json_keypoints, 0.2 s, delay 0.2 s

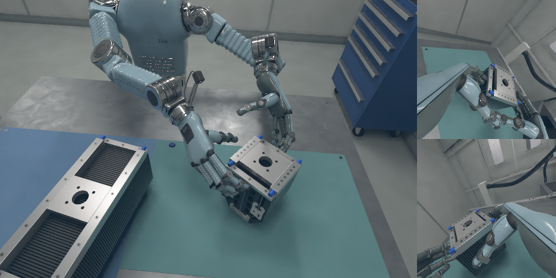R 714 337 148, -20 84 -50, 98 18 -8, 108, tips 16 23 126, 22 161 125, 6 156 127, -11 156 122, -28 156 103. L 631 391 171, 68 -68 -29, -52 -72 46, 108, tips 16 -23 126, 23 -161 124, 6 -155 127, -11 -156 122, -28 -156 103. Camera 1103 282 622, -69 -3 -72, -8 100 3
{"right": {"points": [737.6, 236.3, 208.2, 651.0, 325.4, 152.9, 776.4, 349.1, 142.8], "thumb": [16.1, 22.8, 126.3], "index": [22.4, 160.6, 124.9], "middle": [5.9, 156.4, 126.9], "ring": [-11.4, 155.8, 122.5], "little": [-28.0, 155.9, 103.0]}, "left": {"points": [549.5, 472.3, 205.9, 597.6, 345.2, 200.8, 664.0, 437.2, 141.5], "thumb": [16.1, -22.8, 126.3], "index": [22.5, -161.3, 124.5], "middle": [6.3, -155.4, 127.2], "ring": [-11.4, -155.8, 122.4], "little": [-28.0, -155.7, 103.1]}}

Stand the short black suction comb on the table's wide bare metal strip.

{"right": {"points": [732.9, 241.7, 240.1, 646.9, 330.0, 185.0, 767.1, 356.3, 177.6], "index": [26.4, 145.9, 130.8], "middle": [6.6, 154.0, 127.6]}, "left": {"points": [556.7, 468.8, 233.6, 599.2, 340.6, 229.8, 669.6, 425.6, 173.2], "index": [27.4, -145.8, 131.2], "middle": [6.5, -155.1, 127.3]}}
